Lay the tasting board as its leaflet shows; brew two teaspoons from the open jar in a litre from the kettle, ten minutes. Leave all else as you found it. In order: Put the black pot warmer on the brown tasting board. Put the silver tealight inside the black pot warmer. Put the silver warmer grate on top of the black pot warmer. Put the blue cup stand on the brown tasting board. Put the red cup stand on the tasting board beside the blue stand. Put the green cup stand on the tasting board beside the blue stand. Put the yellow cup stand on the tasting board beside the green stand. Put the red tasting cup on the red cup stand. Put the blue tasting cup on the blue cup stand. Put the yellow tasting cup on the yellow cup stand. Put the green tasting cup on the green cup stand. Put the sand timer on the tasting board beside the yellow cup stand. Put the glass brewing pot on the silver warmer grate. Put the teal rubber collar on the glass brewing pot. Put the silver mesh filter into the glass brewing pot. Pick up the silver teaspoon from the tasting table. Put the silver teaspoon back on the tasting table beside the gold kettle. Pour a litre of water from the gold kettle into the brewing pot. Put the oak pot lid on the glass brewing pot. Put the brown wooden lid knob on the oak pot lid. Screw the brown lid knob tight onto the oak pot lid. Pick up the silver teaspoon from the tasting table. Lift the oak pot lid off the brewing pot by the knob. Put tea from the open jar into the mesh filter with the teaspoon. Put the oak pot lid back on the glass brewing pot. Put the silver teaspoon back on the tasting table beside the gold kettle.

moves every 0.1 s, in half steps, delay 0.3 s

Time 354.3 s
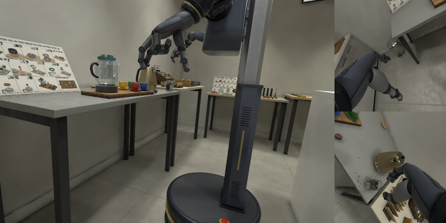C511 R520471645505591541400503506034t515522625i523571626m506572625r490540566l479539560e621420623 L498495378500600500600500491096t515512623i524394624m507394626r490460566l479461560e581395379

R493520497536504501500
R493522497536504501500
R494522499536504501500
R494524499536504501500
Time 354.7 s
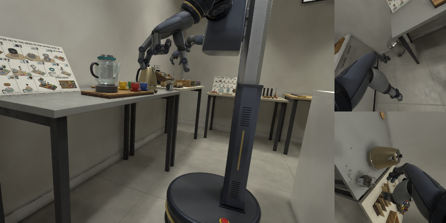C511 R518475645505578563400500509034t515522625i523571626m506572625r490540566l479539560e617421625 L498495378500600500600500491096t515512623i524394624m507394626r490460566l479461560e581395379

R493524497537504503500
R493526497537504503500
R493526497536504501500
R494526499536504501500
